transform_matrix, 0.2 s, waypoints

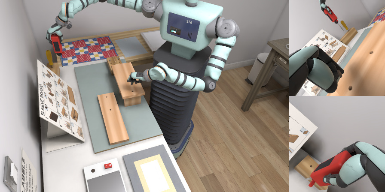R 498 -579 1162, 1 0 -100, 68 -73 0, 35, tips 14 14 105, 16 61 105, 2 61 105. L 424 -112 1029, 4 -34 -94, -38 86 -33, 0, tips 18 -37 68, 14 -40 104, 5 -37 62. Base. Camera 1214 400 1867, -62 -34 -70, -52 85 5
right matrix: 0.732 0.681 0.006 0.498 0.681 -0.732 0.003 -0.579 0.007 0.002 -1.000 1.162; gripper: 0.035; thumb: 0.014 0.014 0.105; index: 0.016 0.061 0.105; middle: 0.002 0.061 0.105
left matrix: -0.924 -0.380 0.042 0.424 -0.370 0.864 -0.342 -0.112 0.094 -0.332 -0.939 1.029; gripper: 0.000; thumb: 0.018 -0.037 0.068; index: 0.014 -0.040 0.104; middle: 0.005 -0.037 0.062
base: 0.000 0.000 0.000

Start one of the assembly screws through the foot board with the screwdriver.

right matrix: 0.726 0.688 0.001 0.475 0.688 -0.726 0.009 -0.557 0.007 -0.006 -1.000 1.165; gripper: 0.020; thumb: 0.019 0.062 0.080; index: 0.017 0.027 0.090; middle: 0.004 0.041 0.098
left matrix: -0.924 -0.380 0.043 0.424 -0.371 0.863 -0.342 -0.112 0.093 -0.332 -0.939 1.029; index: 0.015 -0.039 0.104
